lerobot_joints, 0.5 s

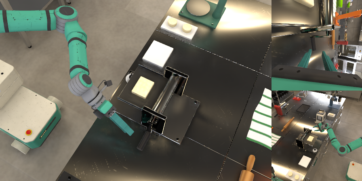R joints -53 74 86 105 -36 -61 -131, 834 12 124, 80 -10 -59, 56 -25 79, 47. Camera 1049 -309 1188, -23 42 -88, 88 48 0
{"j1.pos": -53.1, "j2.pos": 73.8, "j3.pos": 85.8, "j4.pos": 105.5, "j5.pos": -35.7, "j6.pos": -60.7, "j7.pos": -131.3, "grip.pos": 37}

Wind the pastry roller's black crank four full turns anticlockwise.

{"j1.pos": -50.8, "j2.pos": 62.8, "j3.pos": 84.6, "j4.pos": 102.0, "j5.pos": -17.7, "j6.pos": -60.4, "j7.pos": -145.0, "grip.pos": 34}
